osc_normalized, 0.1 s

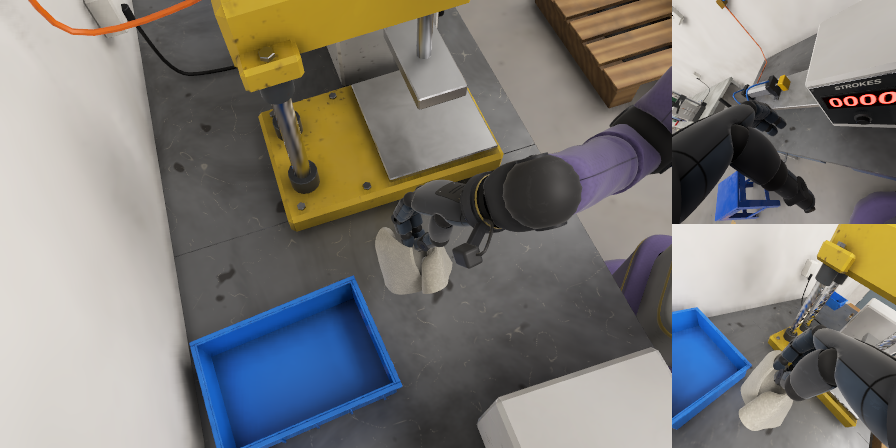R 342 -529 233, 27 -8 -96, -38 -93 -3, 0, tips 18 40 102, 26 49 107, 7 49 107. L 353 -42 226, -8 0 -100, -100 0 8, 83, tips 17 11 104, 26 -92 107, 7 -92 107. Camera 618 -421 868, -35 -30 -89, -48 87 -11

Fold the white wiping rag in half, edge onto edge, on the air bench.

[-0.078, 0.054, -0.050, -0.005, 0.047, 0.008, 1.00, 0.000, 0.000, 0.000, 0.000, 0.000, 0.000, 0.000, 0.000, 0.000, 0.000, 0.000, 0.000, 0.000, 0.000, 0.000, -1.00, 0.000, 0.000, 0.000, 0.000, 0.000, 0.000, 0.000, 0.000, 0.000]
